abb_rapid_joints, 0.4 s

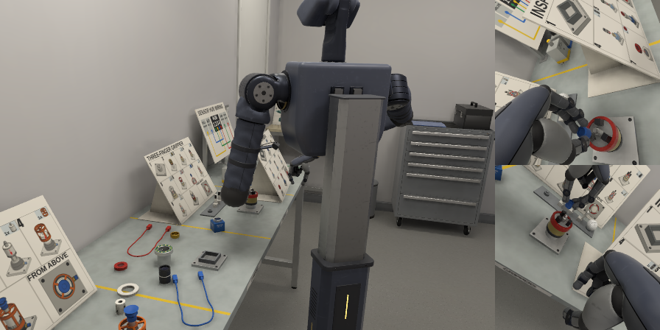R joints 65 44 -103 112 -137 36 -151, 432 -67 125, 1 0 -100, 53 85 1, 16, tips 15 25 124, 15 69 126, 7 43 74, -10 40 66, -21 39 60. L joints 0 12 -20 120 -1 -81 23, 453 143 136, 0 -1 -100, -100 3 0, 9, tips 15 -34 124, 24 -59 125, 7 -58 125, -10 -43 56, -22 -42 51. Torso joints 890. Base. Camera -1066 547 632, 93 -24 -26, -24 -97 2
T_ROB_R: MoveAbsJ [65.5,43.7,-102.6,112.0,-137.2,36.1,-151.5], vmax, fine, tool0;
T_ROB_R: g_MoveTo 16.1;
T_ROB_R: Set_thumb [14.8,24.9,124.3];
T_ROB_R: Set_index [15.3,68.6,125.7];
T_ROB_R: Set_middle [6.6,43.5,74.0];
T_ROB_R: Set_ring [-9.8,40.3,66.1];
T_ROB_R: Set_little [-21.5,39.2,59.7];
T_ROB_L: MoveAbsJ [-0.1,12.4,-20.3,120.2,-1.3,-80.7,22.7], vmax, fine, tool0;
T_ROB_L: g_MoveTo 9.4;
T_ROB_L: Set_thumb [14.8,-34.0,124.0];
T_ROB_L: Set_index [24.0,-58.8,125.1];
T_ROB_L: Set_middle [6.6,-58.0,124.8];
T_ROB_L: Set_ring [-10.4,-42.7,56.1];
T_ROB_L: Set_little [-22.3,-42.0,50.5];
Set_torso [889.9];
Set_base [0.0,0.0,0.0];

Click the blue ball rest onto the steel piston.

T_ROB_R: MoveAbsJ [65.4,43.6,-102.6,111.9,-137.1,36.1,-151.5], vmax, fine, tool0;
T_ROB_R: Set_thumb [15.0,25.5,124.6];
T_ROB_R: Set_index [15.1,68.0,125.2];
T_ROB_R: Set_middle [6.6,43.6,74.2];
T_ROB_R: Set_ring [-9.8,40.1,66.0];
T_ROB_R: Set_little [-21.0,39.2,59.1];
T_ROB_L: MoveAbsJ [1.4,12.5,-23.2,118.0,-3.4,-80.0,27.0], vmax, fine, tool0;
T_ROB_L: g_MoveTo 0.0;
T_ROB_L: Set_thumb [15.8,-41.0,122.0];
T_ROB_L: Set_index [22.8,-54.0,123.9];
T_ROB_L: Set_middle [6.1,-55.3,123.8];
T_ROB_L: Set_ring [-10.2,-42.5,56.4];
T_ROB_L: Set_little [-21.3,-41.9,51.5];
Set_base [0.0,0.1,0.0];
